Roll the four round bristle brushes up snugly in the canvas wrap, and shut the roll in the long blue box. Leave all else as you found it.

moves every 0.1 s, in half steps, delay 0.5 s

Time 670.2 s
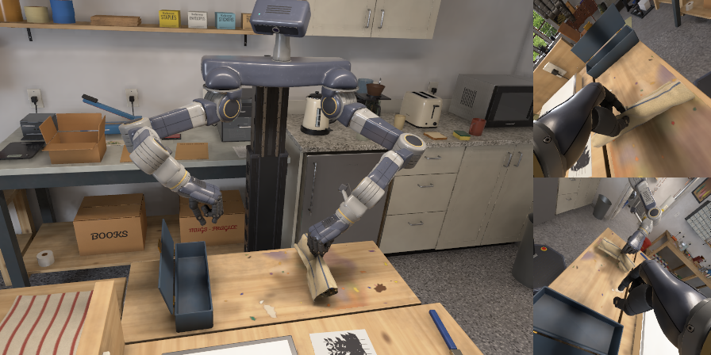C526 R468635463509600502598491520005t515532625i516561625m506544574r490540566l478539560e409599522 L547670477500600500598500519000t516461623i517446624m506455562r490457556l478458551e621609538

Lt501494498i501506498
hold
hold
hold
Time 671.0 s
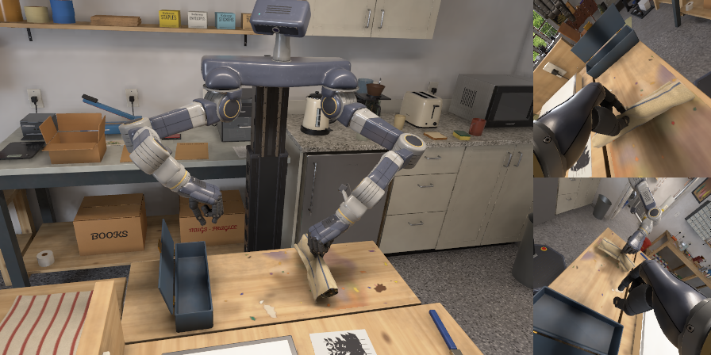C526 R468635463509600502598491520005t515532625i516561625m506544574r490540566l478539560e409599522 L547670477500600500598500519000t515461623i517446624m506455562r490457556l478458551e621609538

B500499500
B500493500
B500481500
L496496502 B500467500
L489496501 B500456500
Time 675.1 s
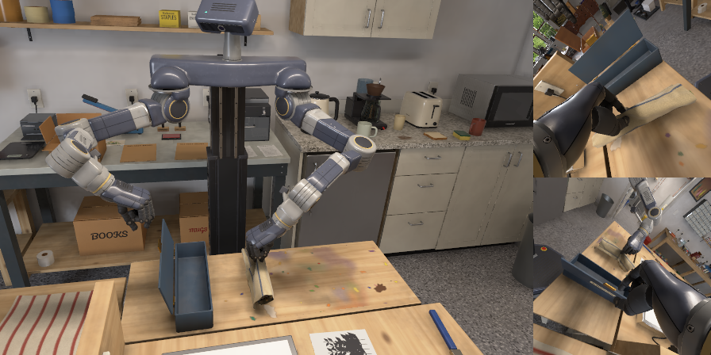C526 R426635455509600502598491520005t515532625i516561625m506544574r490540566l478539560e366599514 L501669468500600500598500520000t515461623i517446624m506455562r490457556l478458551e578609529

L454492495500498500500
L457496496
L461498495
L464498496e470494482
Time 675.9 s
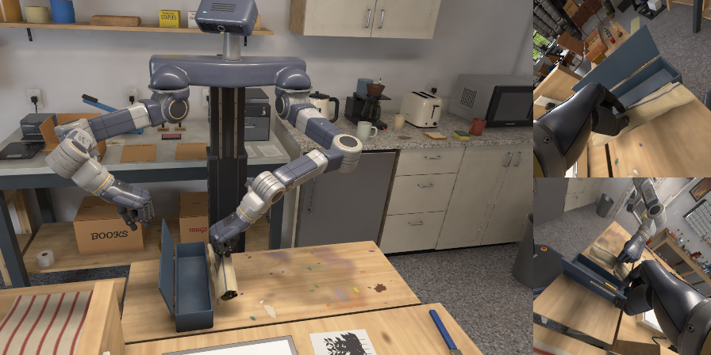C526 R426635455509600502598491520005t515532625i516561625m506544574r490540566l478539560e366599514 L476664465500600500597500523000t515461623i517446624m506455562r490457556l478458551e563605516

L464498496
L463498495
L468498494e467494488
L481498499
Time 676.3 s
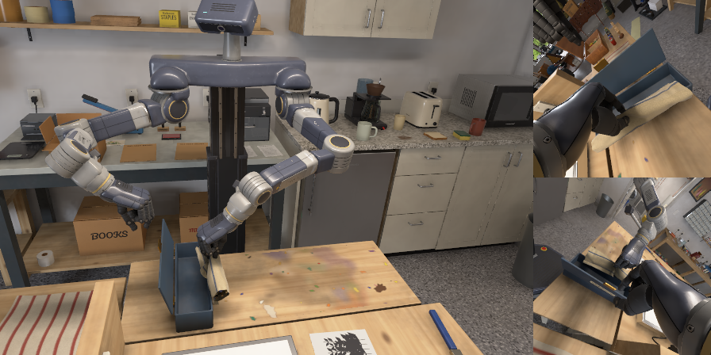C526 R426635455509600502598491520005t515532625i516561625m506544574r490540566l478539560e366599514 L469664464500600500597500523000t515461623i517446624m506455562r490457556l478458551e558604513

hold
L502498504
hold
hold
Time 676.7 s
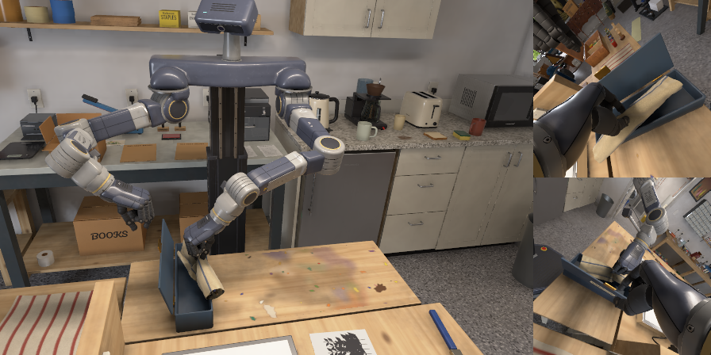C526 R426635455509600502598491520005t515532625i516561625m506544574r490540566l478539560e366599514 L460664462500600500597500523000t515461623i517446624m506455562r490457556l478458551e550604510

hold
hold
hold
hold
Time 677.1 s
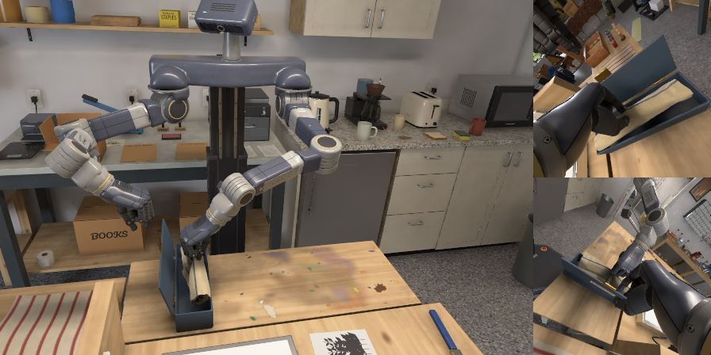C526 R426635455509600502598491520005t515532625i516561625m506544574r490540566l478539560e366599514 L459664462500600500597500523000t515461623i517446624m506455562r490457556l478458551e548603509

hold
hold
hold
hold
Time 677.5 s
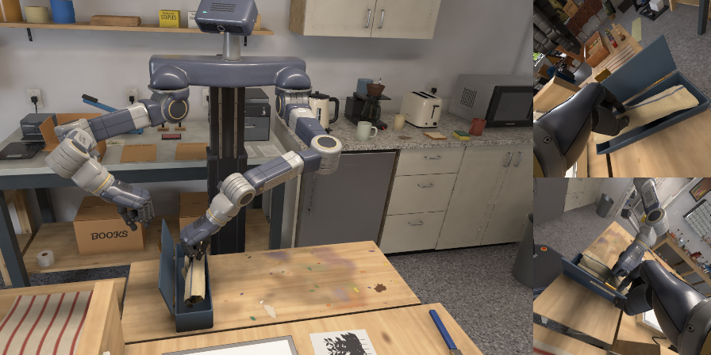C526 R426635455509600502598491520005t515532625i516561625m506544574r490540566l478539560e366599514 L459664462500600500597500523000t515461623i517446624m506455562r490457556l478458551e548603509

hold
hold
hold
hold
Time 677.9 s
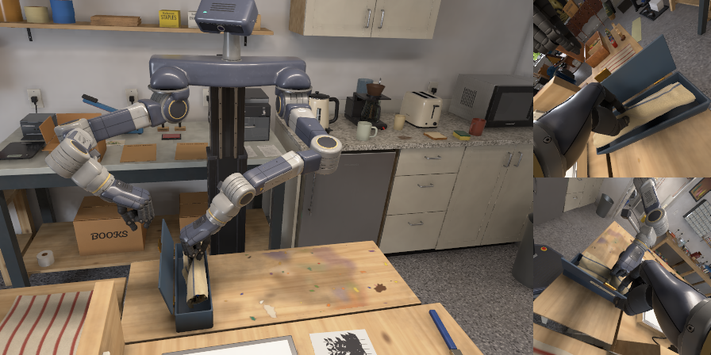C526 R426635455509600502598491520005t515532625i516561625m506544574r490540566l478539560e366599514 L459664462500600500597500523000t515461623i517446624m506455562r490457556l478458551e548603509

hold
hold
hold
hold
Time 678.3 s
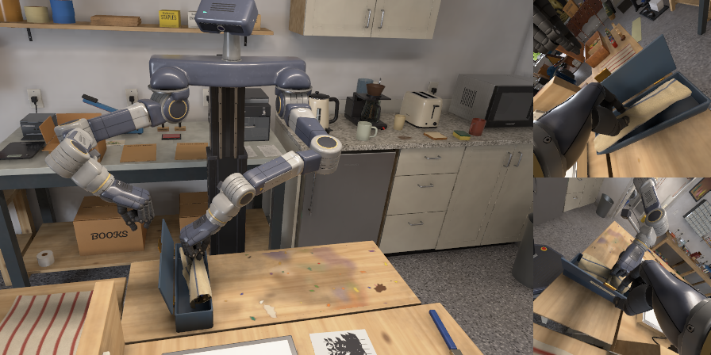C526 R426635455509600502598491520005t515532625i516561625m506544574r490540566l478539560e366599514 L459664462500600500597500523000t515461623i517446624m506455562r490457556l478458551e548603509

hold
hold
hold
L501512502500496500500
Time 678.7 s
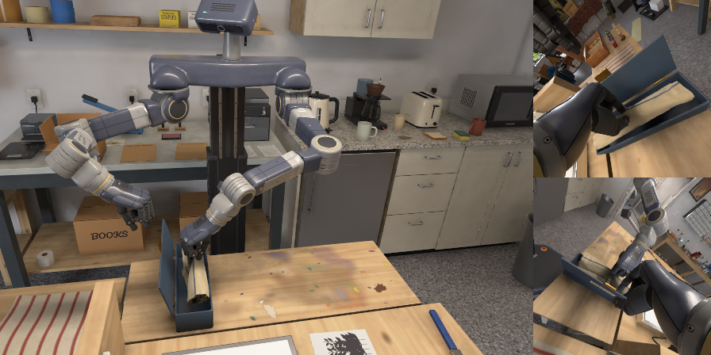C526 R426635455509600502598491520005t515532625i516561625m506544574r490540566l478539560e366599514 L459664462500600500597500523000t515461623i517446624m506455562r490457556l478458551e548603509

L501524502
L500530504500496500500
L501530502498496501500
L501528502
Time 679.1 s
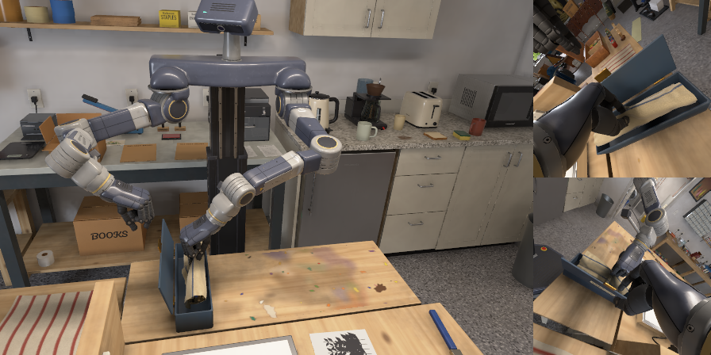C526 R426635455509600502598491520005t515532625i516561625m506544574r490540566l478539560e366599514 L459664462500600500597500523000t515461623i517446624m506455562r490457556l478458551e548603509

L499526503
L497526504
L499526503
L498522501499500503500e492512502
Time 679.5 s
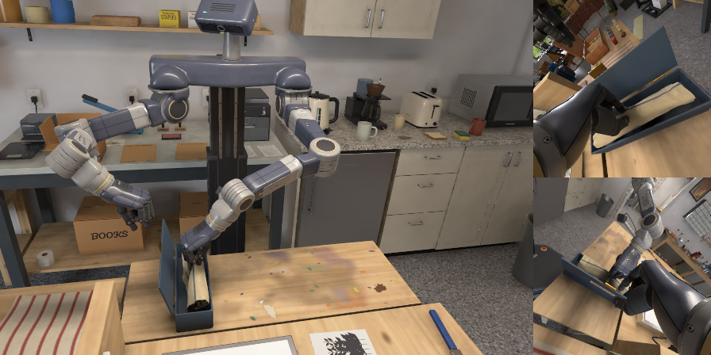C526 R426635455509600502598491520005t515532625i516561625m506544574r490540566l478539560e366599514 L458670462500600500597500526000t515461623i517446624m506455562r490457556l478458551e547606510

L496520500497500508500e493518504
L494516501498502513500
L492512502497502515500
L492512502495502516500
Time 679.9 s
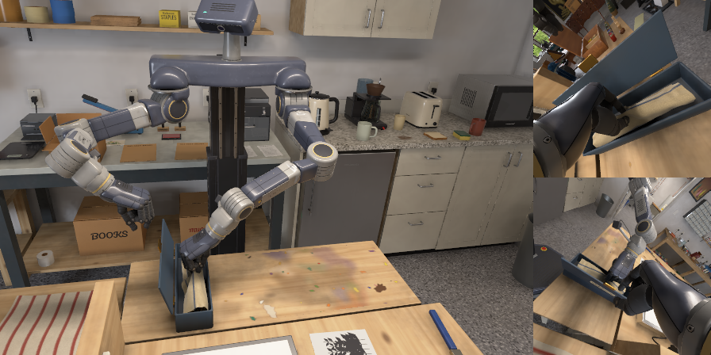C526 R426635455509600502598491520005t515532625i516561625m506544574r490540566l478539560e366599514 L458677462500600500596500526000t515461623i517446624m506455562r490457556l478458551e546610511

L491512500495504516500
L491512500496504518500
L492512502497502515500
L496508502498500510500
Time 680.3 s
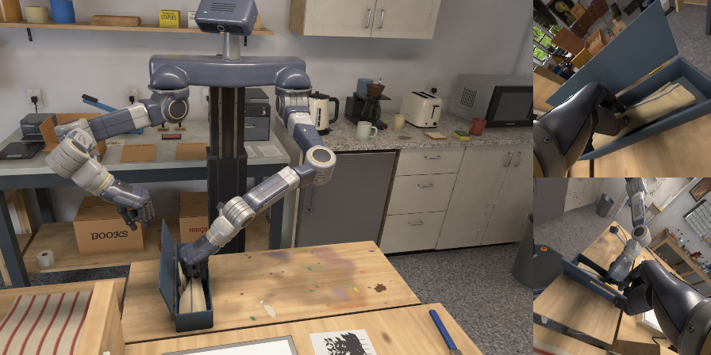C526 R426635455509600502598491520005t515532625i516561625m506544574r490540566l478539560e366599514 L456680461493600499596507525000t515461623i517446624m506455562r490457556l478458551e545614512

hold
L501500502498500501500
hold
hold
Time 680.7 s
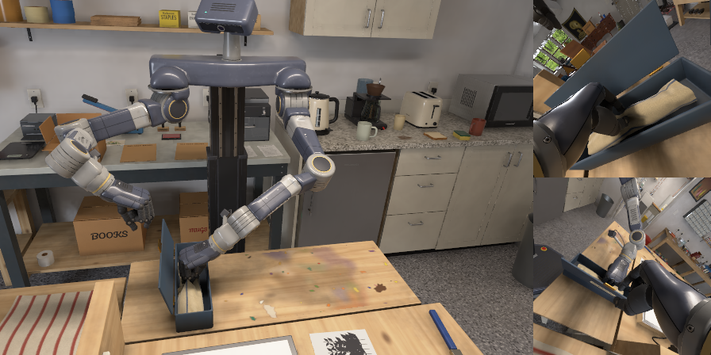C526 R426635455509600502598491520005t515532625i516561625m506544574r490540566l478539560e367599514 L454683461481598496595520523000t515461623i517446624m506455562r490457556l478458551e545621516

hold
L502496504t500497499i500503499m500500502r500501502l500501501
L504482503501502497500t500503500i499497500m500501507r500502506l500501503
L506468503502502495500t500507501i499493501m500501507r500503507l501502507
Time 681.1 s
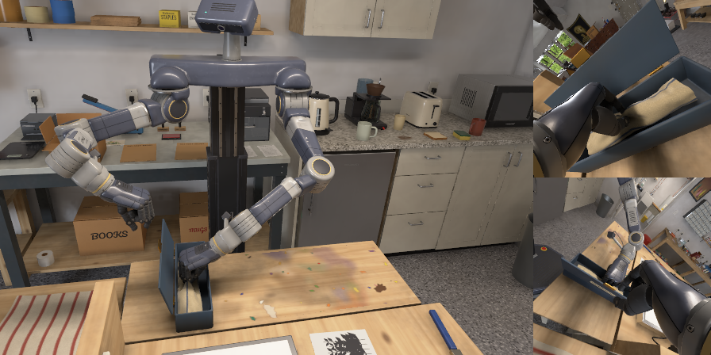C526 R426635455509600502598491520005t515532625i516561625m506544574r490540566l478539560e367599514 L453684461478597495595523523000t515461623i517446624m506455562r490457556l478458551e545624518

L507458505501500493500t500508501i499492501m500501509r500501507e511464483
L512452505501500493500e514460484
L524444508502502495500t500502501m500501504r500499503l500500502e524462490
L540438511502502495500m500500502r500500502l500500502e536462495
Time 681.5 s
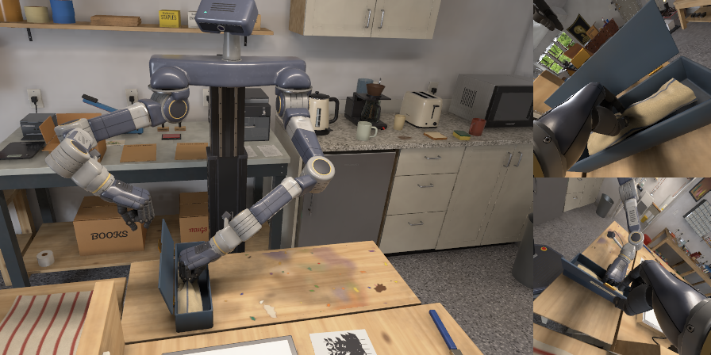C526 R426635455509600502598491520005t515532625i516561625m506544574r490540566l478539560e367599514 L453683461478597495595522522000t515461623i517446624m506455563r490458557l478459551e546624518

L555436514501502493500e546462501
R505500504 L567442516502504490500e551462507
R514504506 L578456520503502489500i500501500e554464512
R525510509 L586468522504500486500e555468519
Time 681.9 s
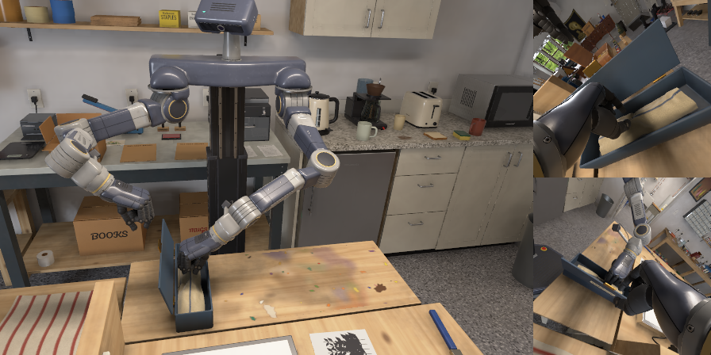C526 R426635455509600502598491520005t515532625i516561625m506544574r490540566l478539560e366599514 L455674461483598496596517522006t515468624i516438625m506456573r490460564l479461558e548617515

R532514513 L593472521503500485500e556470525
R529512512 L587476520503500485500e545472521
R520506508 L555486514e524484512
L519494506503502496500
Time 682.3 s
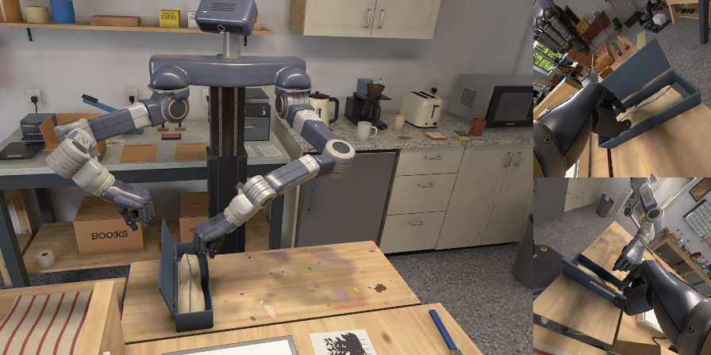C526 R427636455509600502598491520005t515532625i516561625m506544574r490540566l478539560e367599514 L470661464490599498597510520006t515468625i516438625m507456574r490460566l479461560e562607516

hold
hold
hold
L502500504
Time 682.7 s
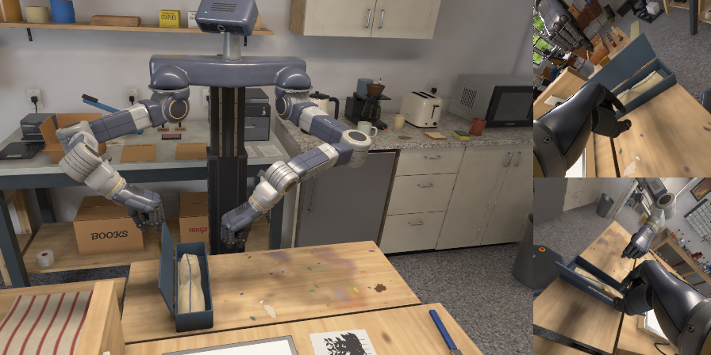C526 R432638457508600502598491520005t515532625i516561625m506544574r490540566l478539560e367601514 L488656468499600499598501521006t515468625i516439625m507456574r490460566l479461560e573601521

hold
R503496505
hold
hold
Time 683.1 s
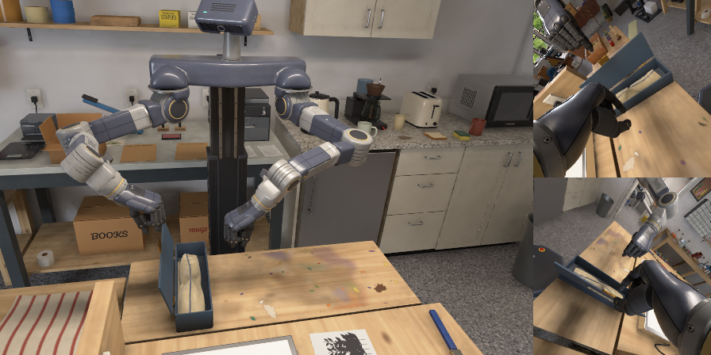C526 R432638457509600502598491520005t515532625i516561625m506544574r490540566l478539560e367601513 L487656468500600500598500520006t515468625i516439625m507456574r490460566l479461560e572601521

hold
R501498502 L463512495498500505500t499502499i499498500
L425526487498500510500t500503499i499497500
L410532484497500511500t500503500e439526469
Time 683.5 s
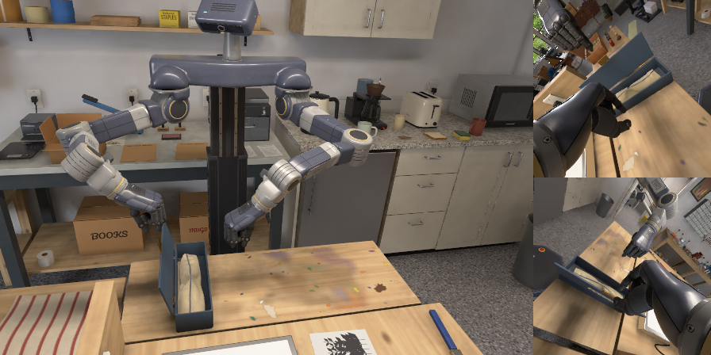C526 R432638457509600502598491520005t515532625i516561625m506544574r490540566l478539560e367601514 L488656468500600500598500520006t515468625i516439625m507456574r490460566l479461560e572601521

L412532483497498511500i500498500e439524474
L423536486497498511500e441530482
L436542491497498511500i500499500e448536491
L451544492497498511500e456538498
L462546493497498511500e462540502
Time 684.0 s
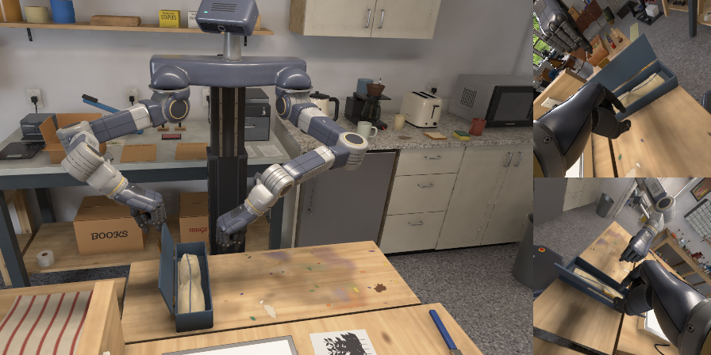C526 R433638457509600502598491520005t515532625i516561625m506544574r490540566l478539560e367601514 L480659466496600500598504520008t515469624i515437625m507456574r490460566l479461560e567604518

L473544496497498508500
L481540499498498505500
L488534499497500504500
L496530502497500504500
